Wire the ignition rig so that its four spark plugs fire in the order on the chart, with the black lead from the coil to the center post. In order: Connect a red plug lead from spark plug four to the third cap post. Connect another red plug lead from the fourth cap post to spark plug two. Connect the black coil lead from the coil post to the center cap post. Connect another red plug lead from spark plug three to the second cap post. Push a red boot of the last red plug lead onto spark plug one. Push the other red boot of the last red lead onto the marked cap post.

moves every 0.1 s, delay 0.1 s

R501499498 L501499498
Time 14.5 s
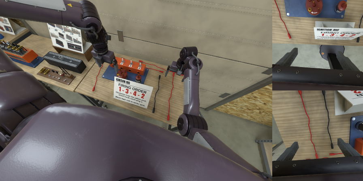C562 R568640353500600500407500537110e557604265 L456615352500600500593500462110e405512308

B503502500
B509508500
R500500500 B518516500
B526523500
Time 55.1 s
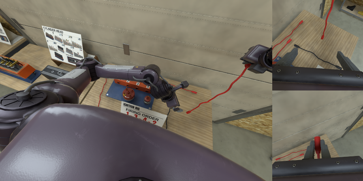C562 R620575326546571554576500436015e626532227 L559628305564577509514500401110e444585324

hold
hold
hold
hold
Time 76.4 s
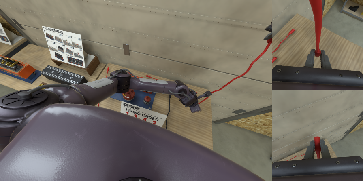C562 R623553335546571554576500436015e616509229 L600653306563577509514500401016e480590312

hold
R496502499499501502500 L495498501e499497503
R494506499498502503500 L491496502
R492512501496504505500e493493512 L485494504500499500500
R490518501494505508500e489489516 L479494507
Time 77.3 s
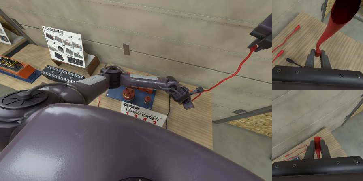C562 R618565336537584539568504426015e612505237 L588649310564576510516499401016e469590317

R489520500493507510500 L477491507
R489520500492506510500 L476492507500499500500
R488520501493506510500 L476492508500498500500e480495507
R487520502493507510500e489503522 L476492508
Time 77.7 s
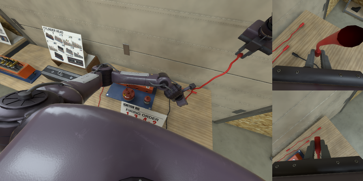C562 R614574336527593525559505419015e608505245 L578646314563577511518500402016e459590320

R487519501493507509500e486500522 L476492508500499500500
R487519501493507509500 L475492508500499500500
R488519501493507510500 L475493508500499500500
R488520501493507510500 L476496507500498500500
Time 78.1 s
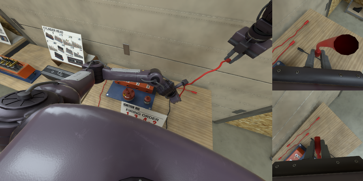C562 R609583337515598512549503413015e605507254 L568642318563576513520500402016e449588322

R487520501494506510500 L476497508
R485520501494506509500e489510520 L476498509500499500500
R481519502495507509500 L475499509500499500500
R477518504497508509500e493512516 L474500509500498500500
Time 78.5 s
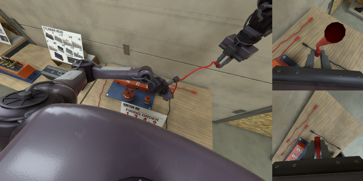C562 R603593338501600501539501408015e601512262 L557641321563576514522500402016e438586322

R476519504499508509500 L475500508500498500500
R475519505499508509500 L476500508500498500500e479492499
R475519506499508509500 L476501508
R474519508500508509500 L476501509500499500500
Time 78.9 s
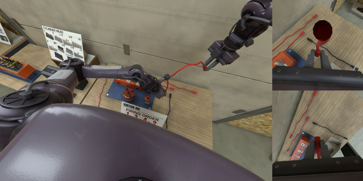C562 R593601341486599499527503404015e601517266 L546642326563576516525500403016e428583321

R473519507500508509500 L476500509500498500500
R473519506499508509500 L475500509
R473519506499508509500 L476500508500499500500
R473518507500508509500 L476501508500498500500
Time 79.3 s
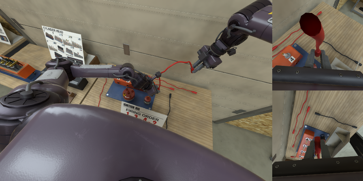C562 R581610345473596500514504401015e602526269 L536642330562577517527500404016e417580318

R474518507500508509500 L476501508
R475518507500508509500 L477501508500499500500
R474518507500508509500 L477501508500498500500
R474518507500508509500 L476500509e484488494
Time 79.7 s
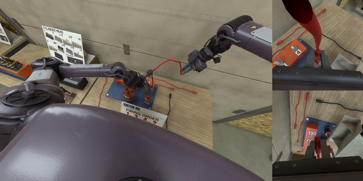C562 R569619349460592504501504400015e603535272 L525643334562577518529499404016e408576315

R474518506499508509500 L476500509500498500500
R474518506499508509500 L476500509
R474518507500508509500 L476501508500499500500
R475518507500508509500 L477501508500498500500
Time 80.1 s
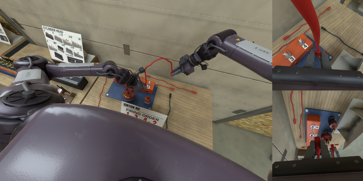C562 R558627353449586508489502401015e603545273 L514643338561577520532499405016e400571311

R476519507500507508500 L479503507
R476520507501507507500 L480506507501499500500
R477521507501506506500 L481510507501499500500
R479521507501505505500 L483513506500498501500
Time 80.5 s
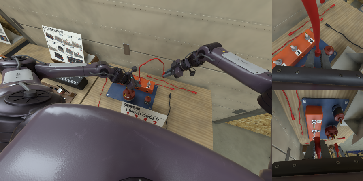C562 R547636357440579514478500403015e601555274 L505645342561576522534500406016e394567306

R480521507502505504500 L486516506
R480521506502505503500 L487519505500499500500
R480521506501505503500 L487520504
R479520507501505504500 L487520504500499500500
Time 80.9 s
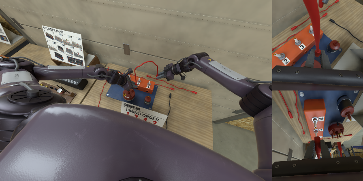C562 R537646360437575519471500404015e596564276 L498653345560577522535500406016e393567304

R480520507502505504500 L488519505500498500500
R482519506502505503500 L489517504
R487514503501504502500 L492513502
R492508501 L495508501
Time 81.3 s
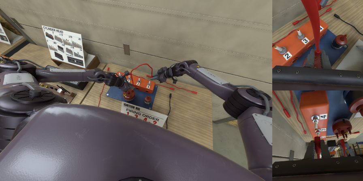C562 R529655364435571525464500407015e590573277 L493662348560577523537499407016e393569303

R497503500501501501500 L498503499
hold
R501499497500500500500
hold
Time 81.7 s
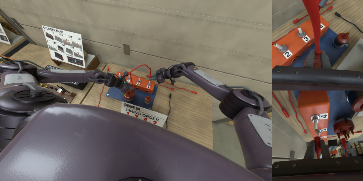C562 R527657365434571527462500407015e588575277 L492663348560577523537499407016e393569303

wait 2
R501499498 L501499499
R503499498 L502499499
hold
L502499498
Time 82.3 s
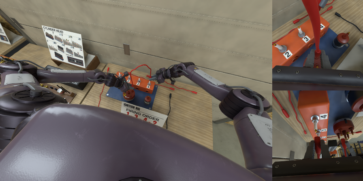C562 R528657365435571526463500407015e588575277 L492663348560577523537499407016e393569303

hold
hold
R500502499 L500502498
R500506500 L500505498
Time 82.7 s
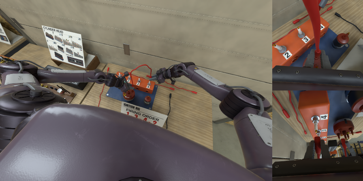C562 R528657365435571527463500407015e588575277 L493663348560577523537499407016e393570303

R500508499 L500506499
R501506499 L500506499
R500505498 L500505498e504502504
R501505497 L500505498
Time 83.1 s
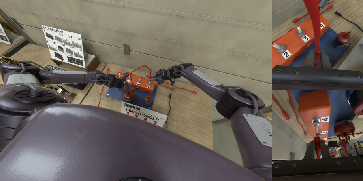C562 R528660365434571526463500407015e585576278 L493666348560577523537499407016e394571303

R500504497 L501504499
R500504498 L501505498
R500505498 L500505498
R500505498 L500505498
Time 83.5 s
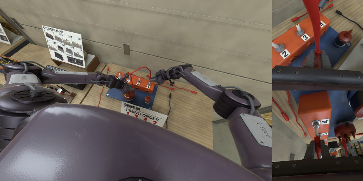C562 R528663365434571526463500407015e584577278 L493668348560577523537499407016e395572304

R500505498 L500505499
R501506498 L500506499
R500508498 L501507498
R499507498 L501507498500500500500
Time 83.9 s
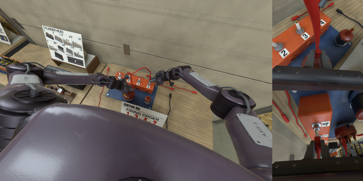C562 R528665366434571527463500407015e582578279 L492671349560577524537500407016e396573305

L501505499
R499502498
hold
hold
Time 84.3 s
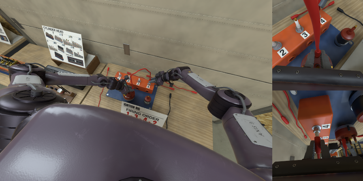C562 R528667366434571527463500407015e580579280 L492673349560577524537500407016e396574305

R499503498 L502503499
R500505498 L502505499
R500507498 L502507499
R499509498 L502508499
R499509498 L502509499
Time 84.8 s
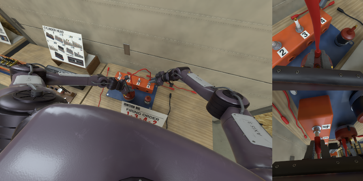C562 R528667367434570527463501407015e579580281 L493673349560576524537500407016e397575306

R499510498 L502510499
R499509498 L502509499
R499507498 L502507499
hold
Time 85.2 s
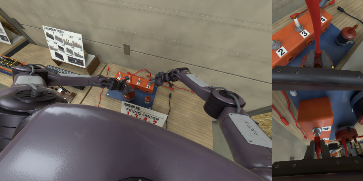C562 R528669367434570527463500407015e577580281 L492675349560576524537500407016e397575306

hold
R499506498 L502508499
R499507498
R499508498 L502509499
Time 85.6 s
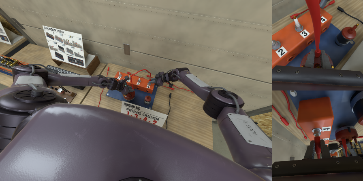C562 R528669367434570527463501407015e577581282 L493675350560576524537500407016e397575306

R499509498 L502510499
hold
hold
R499507498 L502508498
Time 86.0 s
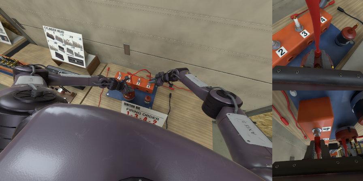C562 R528669368434570527463501407015e576581282 L493675350560576524537500407016e398576307

R499504498 L502506498
R499502498 L502503498
R500499498 L502501498
R500498498 L502499498
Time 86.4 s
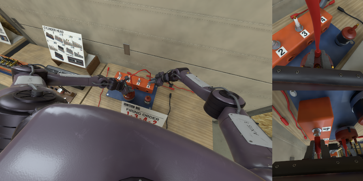C562 R528669366434570527463500407015e577580281 L492674349560576524537500407016e397575305

R500496498 L502498499
hold
hold
R499495498 L501496499
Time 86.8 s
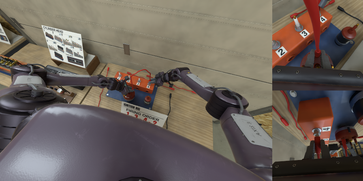C562 R528669365435571526463500407015e579580279 L492674348560577524537500407016e397575304

R499494498 L501495498
hold
hold
R500496498 L502498498
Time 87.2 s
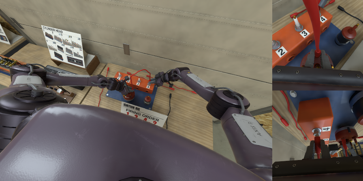C562 R528669364435572526463500407015e579580278 L492674347559577523537500407016e396574303

R500498498501500501517 L502500499501500499514
L502500499501500499512
hold
hold
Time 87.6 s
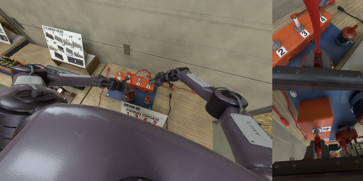C562 R528669365435571526463500407018e578580279 L493674348560577524537500407018e397575304

R501501497
L499501498
hold
R501499497
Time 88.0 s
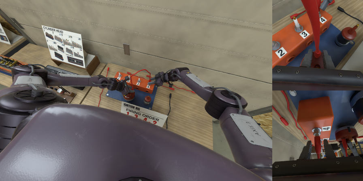C562 R527669365434571526463500407032e578580279 L493675348560576524537500407028e397575304

hold
hold
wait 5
R503496496 L497495497
R506493495 L493490495
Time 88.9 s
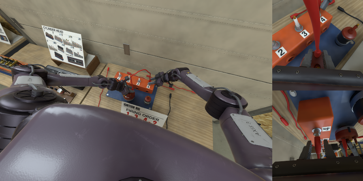C562 R528669365434571526463500407032e578580279 L493675348560576524537500407028e397575304

R509489493 L487482493
R512487492 L483475491500500500504
R515485491 L483471489
R516486492500500499504e515488497 L486469487
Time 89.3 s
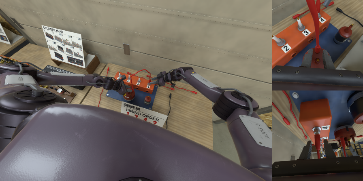C562 R531665363435571527463500407032e585578277 L487667346560576524537500407028e391568301

R517487493499500498500 L492467485
R517489493498500496500 L498467483500500500503
R518493493498500495500 L501467482
R519495493497500494503 L502466482500500500503
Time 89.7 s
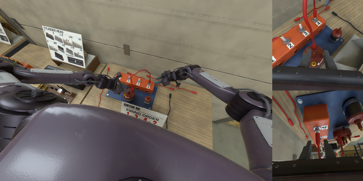C562 R539660361437574526462500407032e593574275 L483654340560576524538500407035e385558295

R521497493496500492500 L505467482
R521498493496500491500 L508471482
R522498494496501491500 L515476485
R522499494496501491500 L523482487500500500504
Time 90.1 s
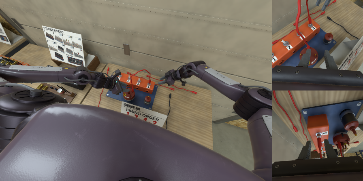C562 R547659359446581522462500407035e595569275 L485640332560576524538500407038e381550291

R522500494496500490500 L531487488
R522500494496500490503 L535491489
R522499494496500491500 L536492489
R522499493496500491504 L536492489500500500503e523525527
